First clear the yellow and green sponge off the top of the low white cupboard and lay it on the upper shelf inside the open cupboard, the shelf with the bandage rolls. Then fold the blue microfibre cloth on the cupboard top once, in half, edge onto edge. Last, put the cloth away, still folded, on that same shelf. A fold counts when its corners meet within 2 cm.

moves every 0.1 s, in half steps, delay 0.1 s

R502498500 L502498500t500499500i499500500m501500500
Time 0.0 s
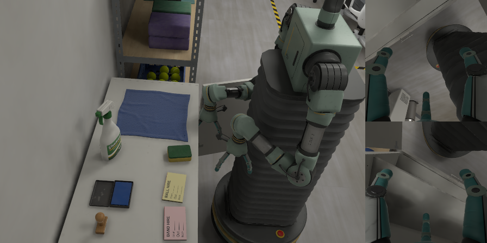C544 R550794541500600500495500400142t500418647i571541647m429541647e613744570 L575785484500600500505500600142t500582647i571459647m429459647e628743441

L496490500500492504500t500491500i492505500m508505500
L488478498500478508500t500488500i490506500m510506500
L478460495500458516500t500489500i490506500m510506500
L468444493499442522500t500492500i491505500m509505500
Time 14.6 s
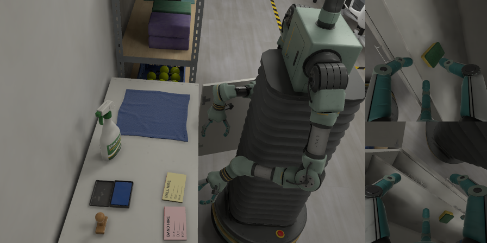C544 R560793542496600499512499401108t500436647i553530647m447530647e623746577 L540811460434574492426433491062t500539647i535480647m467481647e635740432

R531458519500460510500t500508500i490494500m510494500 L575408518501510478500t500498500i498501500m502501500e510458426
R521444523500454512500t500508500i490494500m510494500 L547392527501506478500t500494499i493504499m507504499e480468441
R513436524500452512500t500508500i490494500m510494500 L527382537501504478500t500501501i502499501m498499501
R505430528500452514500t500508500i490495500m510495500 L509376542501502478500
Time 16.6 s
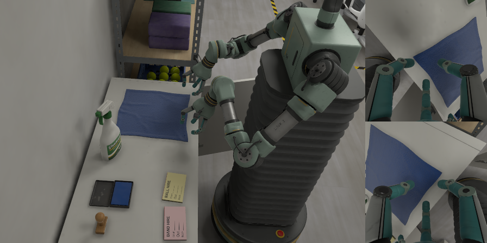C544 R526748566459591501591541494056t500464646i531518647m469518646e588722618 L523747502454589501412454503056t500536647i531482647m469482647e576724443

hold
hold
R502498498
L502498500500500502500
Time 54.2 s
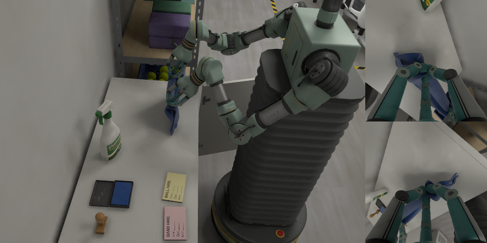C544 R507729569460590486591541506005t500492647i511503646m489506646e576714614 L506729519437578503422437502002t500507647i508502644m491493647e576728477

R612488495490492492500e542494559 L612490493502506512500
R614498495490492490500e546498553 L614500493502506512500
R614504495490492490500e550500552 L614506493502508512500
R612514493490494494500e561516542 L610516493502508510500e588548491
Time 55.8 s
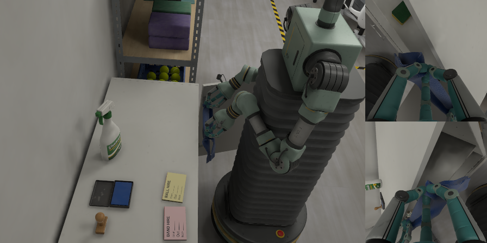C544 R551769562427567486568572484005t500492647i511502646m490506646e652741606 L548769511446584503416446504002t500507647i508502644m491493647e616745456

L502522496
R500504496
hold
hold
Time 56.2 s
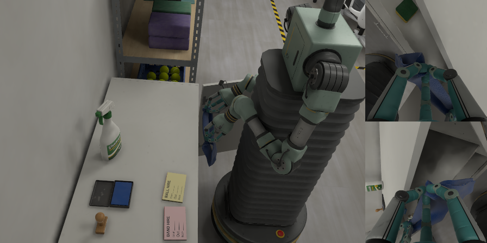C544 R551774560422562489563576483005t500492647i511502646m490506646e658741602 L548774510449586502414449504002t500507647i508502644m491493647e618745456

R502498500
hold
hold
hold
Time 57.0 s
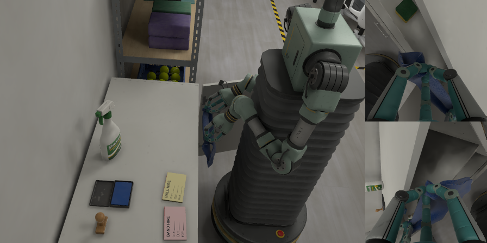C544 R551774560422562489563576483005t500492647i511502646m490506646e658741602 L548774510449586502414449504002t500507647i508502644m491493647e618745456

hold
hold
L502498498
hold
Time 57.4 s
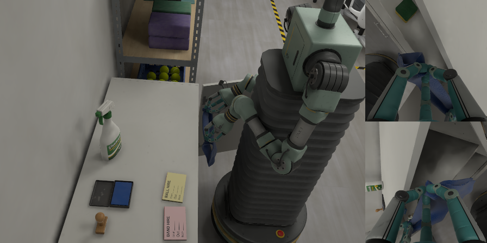C544 R551774560422562489563576483005t500492647i511502646m490506646e658741602 L548774510449586502414449504002t500507647i508502644m491493647e618745456

hold
hold
hold
hold
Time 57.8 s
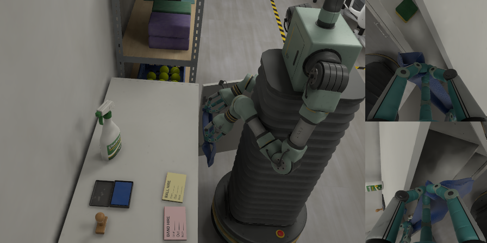C544 R551774560422562489563576483005t500492647i511502646m490506646e658741602 L548774510449586502414449504002t500507647i508502644m491493647e618745456

hold
hold
hold
hold
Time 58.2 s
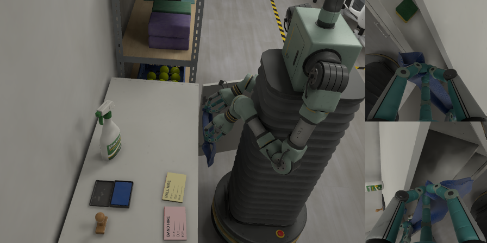C544 R551774560422562489563576483005t500492647i511502646m490506646e658741602 L548774510449586502414449504002t500507647i508502644m491493647e618745456

hold
R502506500e502510494 L502504500e498508498
R502520500e502524494 L502520500e498522498
R502540498e502540494 L502538500e500540498
R502554498e500550498 L502554498e504550498
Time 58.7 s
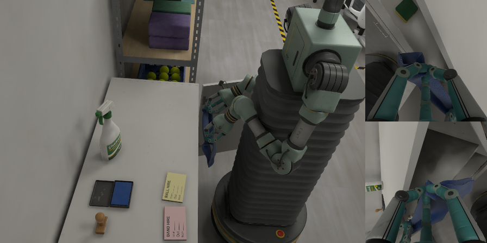C544 R551775560422562489563576482005t500492647i511502646m490506646e658742601 L548775510449586502414449504002t500507647i508502644m491493647e618746456

R502558498e500554500 L502560498e504554500
R502554500e500554500 L502556498e502554500
R502550500e498554500 L502550500e500554500
R502548500e498554500 L502548500e500552500
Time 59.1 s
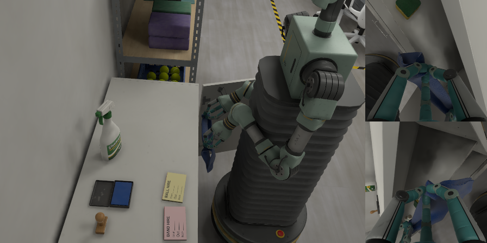C544 R551785560422562489563576483005t500492647i511502646m490506646e658751601 L548786510449586502414449504002t500507647i508502644m491493647e619755455

R502546498e498552500 L502546500e498552500
R500538498e498552500 L500538500e494550500
R500522500e498540500 L500522500e492538500
Re498522500 Le494520498
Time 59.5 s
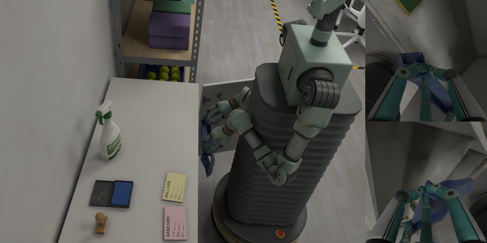C544 R551794560422562489563576483005t500492647i511502646m490506646e658760601 L548794510449586502414449504002t500507647i508502644m491493647e618764456

R502498500
hold
hold
hold
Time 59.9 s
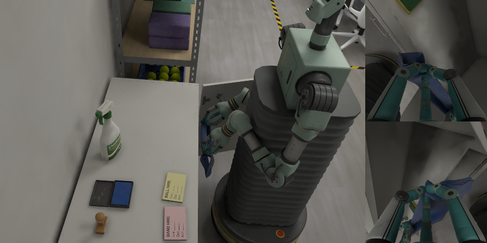C544 R551795560422562489563576483005t500492647i511502646m490506646e658763601 L548795510449586502414449504002t500507647i508502644m491493647e617767456

hold
hold
hold
hold
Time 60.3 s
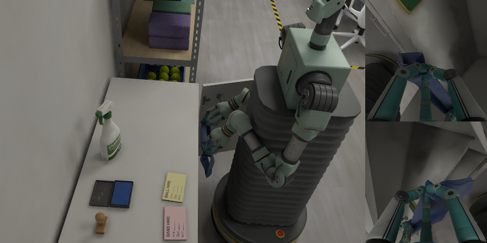C544 R551795560422562489563576483005t500492647i511502646m490506646e658763601 L548795510449586502414449504002t500507647i508502644m491493647e617767456

hold
L502498498
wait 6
L502498500
Le475492479
Le451484462
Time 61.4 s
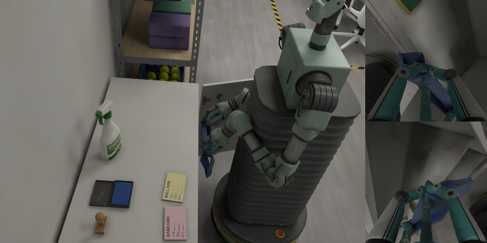C544 R551795560422562489563576483005t500492647i511502646m490506646e658763601 L548795510449586502414449504002t500507647i508502644m491493647e618767456

Le432476450
L502498500502500500500e427474452
Le425470456
R498498500502500500500 L498500500502500502500e437472462
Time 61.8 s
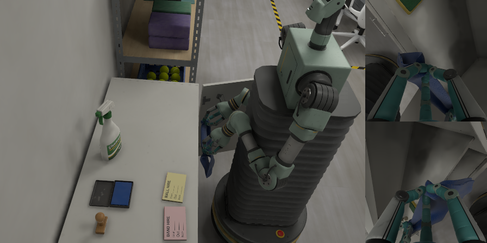C544 R551795560422562489563576483005t500492647i511502646m490506646e658763601 L548795510448586502415448504002t500507647i508502644m491493647e608764449

R484502502504498500500 L486504500502502514500e475484473
R466510505508498500500 L470512501505506530500e515498478
R442522506510498500500 L450524504507508546500e545508481
R428530506512498498500 L436534504508510552500e541508481
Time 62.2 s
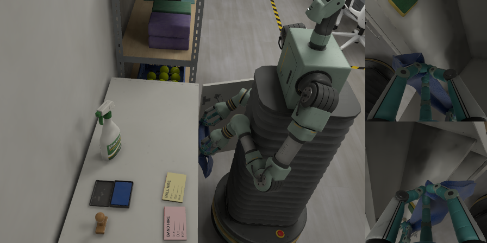C544 R547797561422562490563576485005t500492648i511502646m490506646e656763601 L544797510439580504421439504002t500507647i508502644m491493647e602760443

R420540504512498500500 L428544504507510546500e506498484
R420550502512500502500 L426552500505508534500e486494494
R422558498510502504500 L424558498501506522500e482498509
R424558494508502504500 L424560496500504516500e481500523
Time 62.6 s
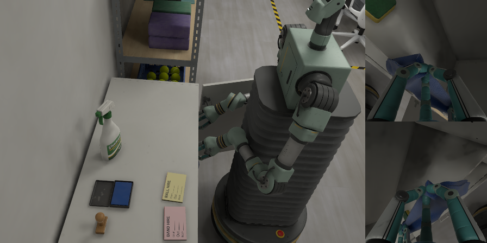C544 R533805562422563494563577491005t500492648i511502646m490506646e643766599 L531805511422561510439421505002t500507647i508502644m491493647e605761441

R424556494508500506500 L424558496500504512500
R420550494510500508500 L420552496500504510500
R416546495512500510500 L414546493500506508500
R414540493510498510500 L412540495500506506500
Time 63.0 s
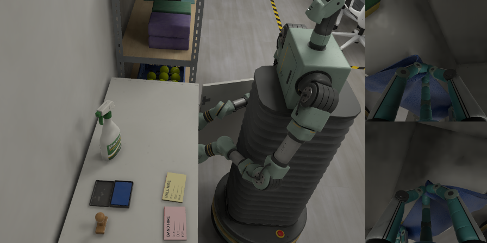C544 R519815561420560498560580495004t500492648i511503646m490506646e630767593 L517815510418556511445417507002t500507647i508502644m491493647e601761445

R412536497510498510500 L410536495500506506500
R414536499508498508500 L414536501500506504500
R416540507506498506500 L416540507
R421542516 L422542514500504498500
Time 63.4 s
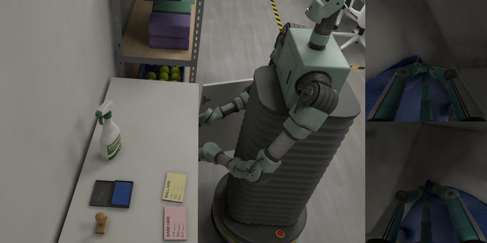C544 R503822560416555500555584500004t500492648i511503646m490506646e616766585 L501822510416553514448415509002t500507647i508502644m491493647e593759453

R433536518 L433536516500504496500
R452528515 L450528514
R474516509 L474516509
L492506504498500498500
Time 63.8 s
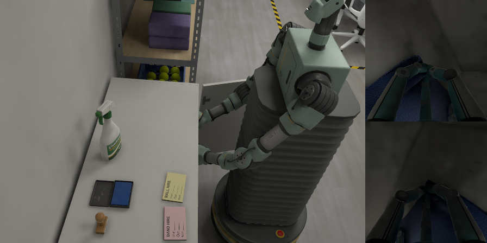C544 R491829563416554500554584501004t500492648i511503646m490506646e601762579 L489829512418554516447416510002t500507647i508502644m491493647e584756467

hold
hold
hold
hold
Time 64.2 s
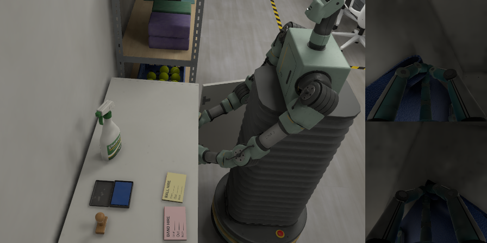C544 R491829563416554500554584501004t500492648i511503646m490506646e599761578 L489830513418555516446417511002t500507647i508502644m491493647e583755470

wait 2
R502494502
hold
R502496502 L502496500
hold
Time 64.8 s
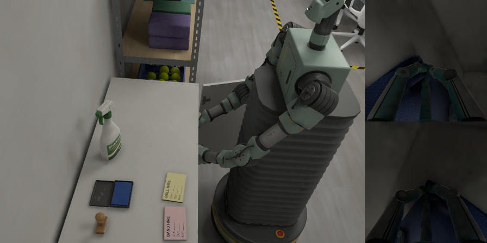C544 R491829563416554500554584501004t500492648i511503646m490506646e599761578 L488830513418555516446417511002t500507647i508502644m491493647e583755470

hold
Li475510481
R502496504t500519487i476489483m522487484 L502496496t500483488i480507485m523515482
R504496506t500499495i494500494m504497495 L502496492t500503497i498497497m505504494
R504496510t500482499i514512500m485509500 L504496490t500522500i518486502m485492499
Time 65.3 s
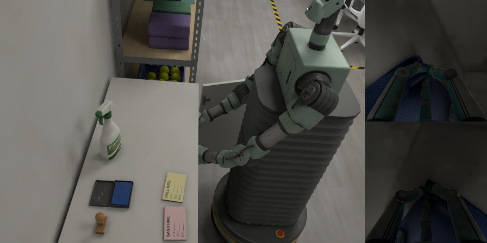C544 R491829563416554500554584501005t500491647i511502646m490505646e599761578 L488830513418555516446417511003t500508647i508502644m490493647e583755470

R506496510t500478500i520516501m480513502 L504496488t500527501i520485503m479489500
R506494510t500475501i522517502m478514502 L504494488t500524501i525479503m476487501
R506492510t500486500i512508501m488507501 L502492490t500511500i513489501m487493501
R504490510t500494500i504502500m496502500 L502488492i505494500m495497500e494496484
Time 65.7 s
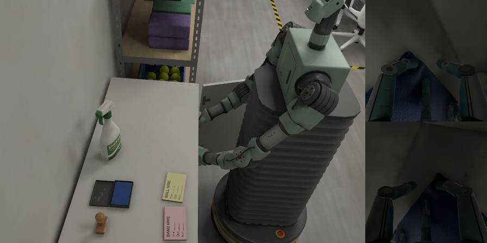C544 R491829565416554500554584501053t500466647i530518647m470517647e600761580 L489829511418555515446417511052t500535647i529485646m470483646e583756468

R504488510i501500500 L504488490e495496480
R504486510 L502484488i501499501m500500501
R504482508i499500500 L502482488
R506480510 L502480490
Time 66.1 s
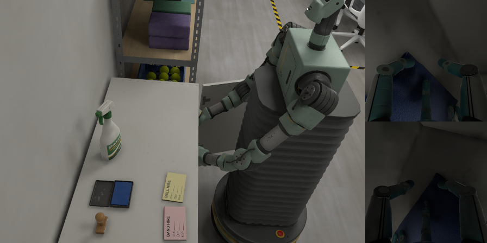C544 R492828567416554500554584501057t500463647i532518647m468518647e601761583 L489828509418555516446417511057t500536647i531482647m468481647e583755464

R508480506 L506478490i499500500
R526480505498500500500 L524478493500500502500
R546478497496502500500 L546478493
R576474492494504500500e581524519 L574474496502500504500
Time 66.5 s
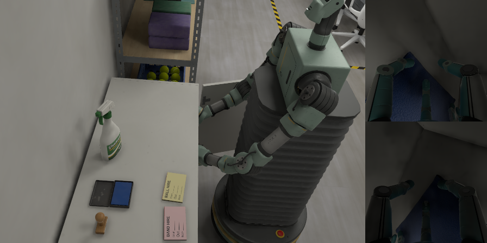C544 R494825568416554500554584501057t500463647i531518647m468518647e603762587 L491825507418555515446416511057t500536647i531481647m468482647e584755459

R594470489492506502500e602526513 L594468495
R606464487492506502500 L606462493
R606458489492506500500 L608458491
R604450489492506496500 L604450491502498498500e554504438
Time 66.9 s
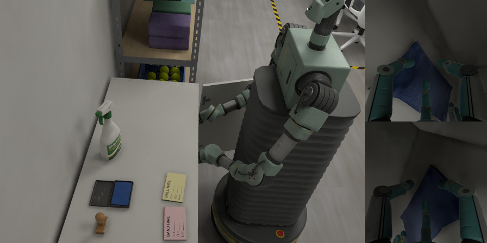C544 R510820566416554500554584495057t500463647i531518647m468518647e620766591 L507819506417554516447416510057t500536647i531481647m468482647e594759448

R598444489492504492500 L600444491502498494500e546498439
R594438489492502488500e571494538 L594436491502498492500e538492441
R590434489494498486500e550486556 L590436489502498490500e534490447
R578442490494498486500e536486551 L578442490502498490500
